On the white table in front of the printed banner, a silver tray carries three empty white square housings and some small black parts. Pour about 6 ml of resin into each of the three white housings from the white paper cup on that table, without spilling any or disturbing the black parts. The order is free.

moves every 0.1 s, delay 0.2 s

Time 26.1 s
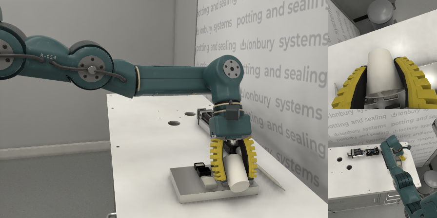C520 R539587379508587451401501485044e462530395

hold
hold
R500500500500499501500
hold
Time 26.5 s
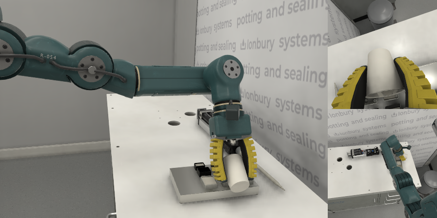C520 R539587379508587451401501485044e462530395

R500500500501500501500
R500501500503500501500
R500503500506500501500
R500504501509500501500
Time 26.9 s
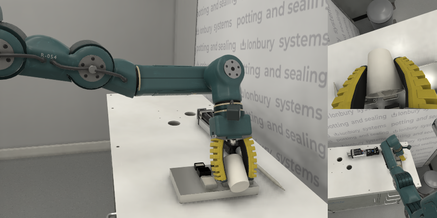C520 R539587379507587452401500484044e463530395

R500503501509500501500e501496494
R500502501508500501500
R500502500505500501500
R499502500
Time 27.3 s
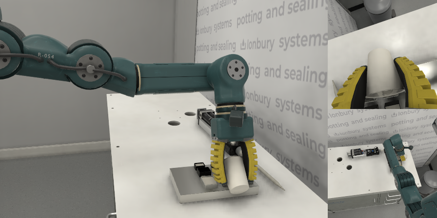C520 R540588379506592462401500484044e463529393

hold
hold
hold
hold
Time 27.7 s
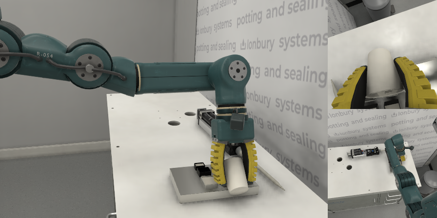C520 R539589379506594465401500484044e463529392

hold
hold
R501500500
R502500500
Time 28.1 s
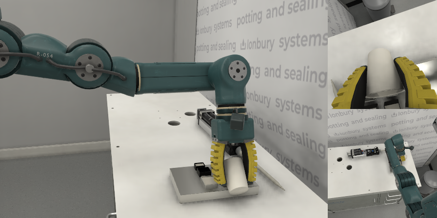C520 R539589379506594465401500484044e463529392

R508500502
R514500503
R521499504
R521499504
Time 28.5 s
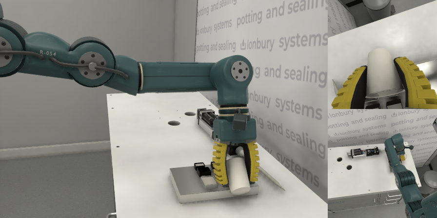C520 R541589380505593465401500484044e464528392

R517498503498500499500e517490506
R510498502495500499500
R503498501493500499500
R502496501491500498500
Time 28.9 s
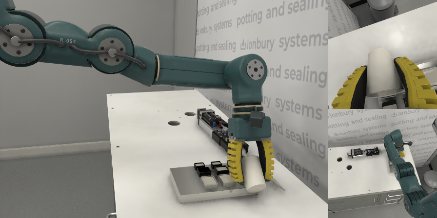C520 R549589381506593463401500484044e473522394

R500498500490500498500
R500498500490500498500
R501497500492499498500
R500498500494499499500
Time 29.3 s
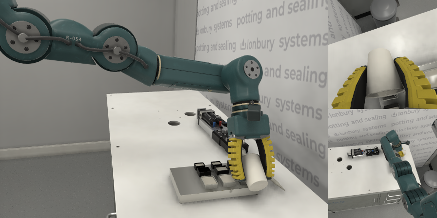C520 R550588381507587451401500485044e474521398

R500499499496500499500
Re500508502
R500500500
hold
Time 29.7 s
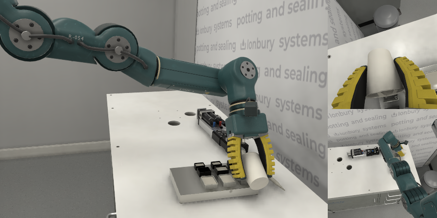C520 R550587381509583444401500484044e474522400

hold
hold
hold
hold
